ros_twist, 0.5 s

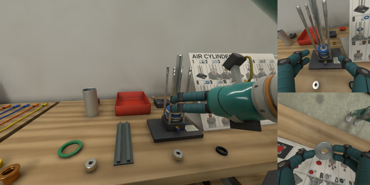R 414 -503 98, 0 0 -100, -41 91 0, 40, tips 0 -29 130, 12 28 131, -12 28 131. L 432 -187 119, 87 10 -48, 0 -98 -20, 74, tips 0 46 145, 12 -45 147, -12 -45 147. Base. Head -9 17. Camera 200 -14 239, 94 -14 -30, -15 -99 0

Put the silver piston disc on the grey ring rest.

right_twist: {linear: {x: 0.002, y: 0.061, z: 0.158}, angular: {x: 0.00, y: 0.00, z: 0.00}}
right_gripper: {position: 0.025}
right_thumb: {thumb_x: 0.000, thumb_y: 0.000, thumb_z: 0.000}
right_index: {index_x: 0.000, index_y: 0.000, index_z: 0.000}
right_middle: {middle_x: 0.000, middle_y: 0.000, middle_z: 0.000}
left_twist: {linear: {x: -0.028, y: 0.021, z: -0.025}, angular: {x: -0.02, y: -0.03, z: -0.17}}
left_gripper: {position: 0.074}
left_thumb: {thumb_x: 0.000, thumb_y: 0.000, thumb_z: 0.000}
left_index: {index_x: 0.000, index_y: 0.000, index_z: 0.000}
left_middle: {middle_x: 0.000, middle_y: 0.000, middle_z: 0.000}
cmd_vel: {linear: {x: 0.000, y: 0.000}, angular: {z: 0.000}}
head: {pan: 0.00, tilt: 0.00}
